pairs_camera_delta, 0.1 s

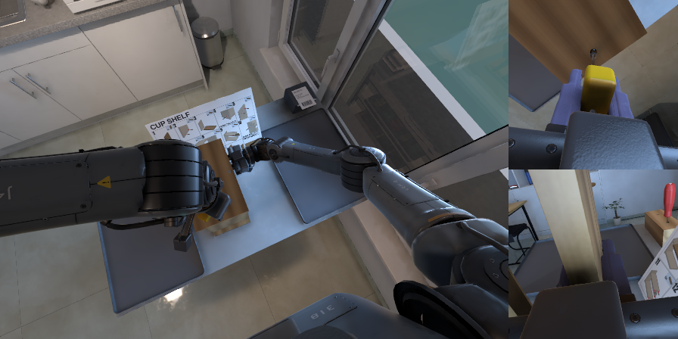R -149 -2 785, -93 35 -13, -37 -88 30, 20. L -99 90 529, 0 32 95, 89 43 -15, 26. Base. Camera 961, 0 -33 -94

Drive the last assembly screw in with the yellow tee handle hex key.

R: position x=+0 y=+0 z=+0 rotation rx=+0.1 ry=+0.2 rz=-0.4 grip=-20 | L: position x=-1 y=+2 z=+5 rotation rx=-0.1 ry=+0.0 rz=+0.0 grip=-26 | base forward=+0 left=+0 turn_left=+0.0
